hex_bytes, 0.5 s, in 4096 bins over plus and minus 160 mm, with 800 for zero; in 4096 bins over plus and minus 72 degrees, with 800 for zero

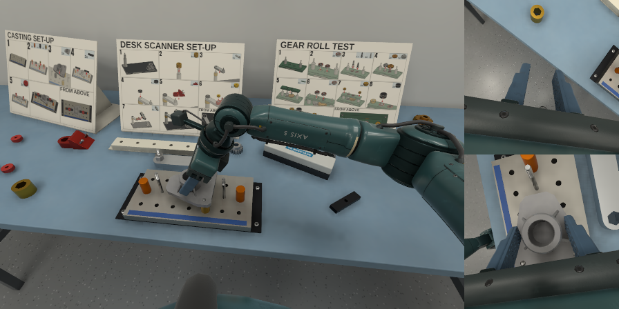R -100 398 355, -50 87 6, 11 0 99, 62. L -460 249 209, -16 87 47, 95 -1 32, 32. Base. Camera 482, 0 67 74, 100 0 0

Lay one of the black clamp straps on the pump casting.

86280A6C17E480283270A800800800800800800B45800800800
